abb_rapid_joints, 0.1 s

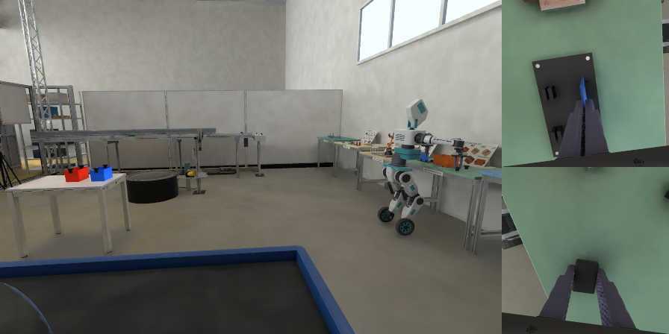R joints 78 64 -86 112 -97 86 -16, 416 -298 36, 0 0 -100, 90 -43 0, 33. L joints 90 52 -90 99 -90 89 -41, 477 265 86, 0 0 -100, -100 -3 0, 2. Torso joints 305. Base. Camera -1950 -2941 596, 5 98 -19, 100 -5 -1
T_ROB_R: MoveAbsJ [77.9,63.6,-85.6,112.1,-97.3,86.0,-15.8], vmax, fine, tool0;
T_ROB_R: g_MoveTo 32.7;
T_ROB_L: MoveAbsJ [89.8,51.6,-90.5,98.9,-90.4,89.2,-40.9], vmax, fine, tool0;
T_ROB_L: g_MoveTo 1.7;
Set_torso [304.8];
Set_base [0.0,0.0,0.0];

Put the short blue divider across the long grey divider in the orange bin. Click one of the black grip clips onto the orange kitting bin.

T_ROB_R: MoveAbsJ [80.9,63.8,-86.5,112.5,-95.5,87.1,-24.1], vmax, fine, tool0;
T_ROB_R: g_MoveTo 20.0;
T_ROB_L: MoveAbsJ [93.6,51.7,-90.9,98.8,-87.6,91.5,-41.6], vmax, fine, tool0;
T_ROB_L: g_MoveTo 0.0;
Set_base [0.1,0.0,0.0];
